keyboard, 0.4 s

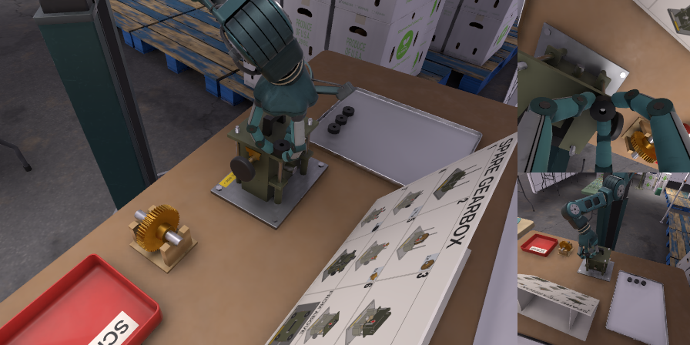R 45 411 478, 0 100 0, -58 0 -81, 24, tips 0 -20 151, 17 10 151, -18 10 151. Base. Camera 571, 1 70 71, 100 -1 0

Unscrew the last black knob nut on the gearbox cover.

> q20 x15
